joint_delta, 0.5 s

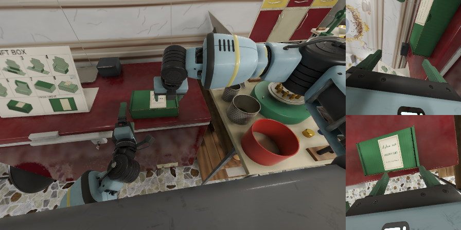R joints 116 22 -97 98 72 -75 82, 556 -45 139, 37 7 -93, -3 -100 -9, 82. L joints 37 26 -53 122 -51 -66 -21, 507 122 109, 100 3 -5, -5 1 -100, 110. Torso joints 437. Base. Head -8 52. Camera 171 -11 519, 61 -9 -79, -14 -99 0

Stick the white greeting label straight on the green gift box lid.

R519623539639518507505525 L500500500499500500500500 B500500500
